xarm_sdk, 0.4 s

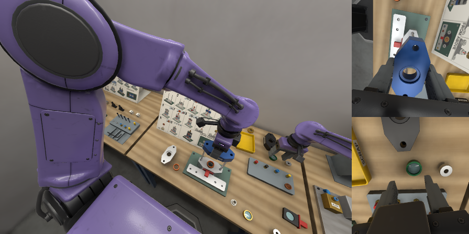R 618 -296 59, -1 0 -100, 17 -99 -1, 52. L 394 6 224, 0 1 -100, 100 0 0, 56. Base. Camera 121 39 651, 59 33 -74, 49 -87 0
right.set_servo_cartesian([618.0, -295.6, 59.4, -179.6, 0.6, 9.6])
right.set_gripper_position(468)
left.set_servo_cartesian([394.3, 6.0, 223.7, -179.8, -0.3, 90.2])
left.set_gripper_position(504)
base.move(0.0, 0.0, 0.0)

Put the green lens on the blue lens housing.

right.set_servo_cartesian([631.5, -303.2, 42.4, -180.0, 0.0, 10.4])
left.set_servo_cartesian([393.6, 5.2, 224.9, -180.0, -0.1, 90.3])
left.set_gripper_position(399)
base.move(0.1, 0.0, 0.0)
